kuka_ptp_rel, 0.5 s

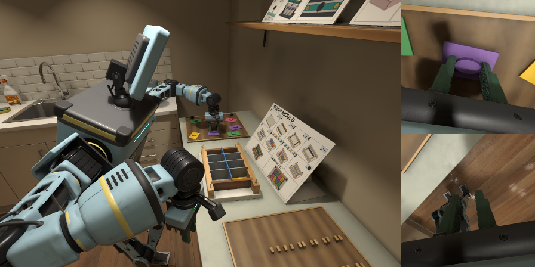R joints 152 69 -111 115 -73 97 59, 420 -360 200, 0 0 -100, -24 -97 0, 22. L joints 115 86 -98 111 87 -83 -59, 404 479 34, 0 0 -100, -99 -11 0, 36. Torso joints 416. Base. Camera 519 -677 674, -15 86 -49, 99 15 -4

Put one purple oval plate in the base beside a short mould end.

R: PTP_REL {A1 -0.10, A2 -0.06, A3 -0.06, A4 -0.08, A5 -0.04, A6 -0.08, A7 -0.05}
L: PTP_REL {A1 10.92, A2 -6.92, A3 1.60, A4 2.18, A5 6.41, A6 -10.38, A7 10.34}
L: GRIP(26.5)
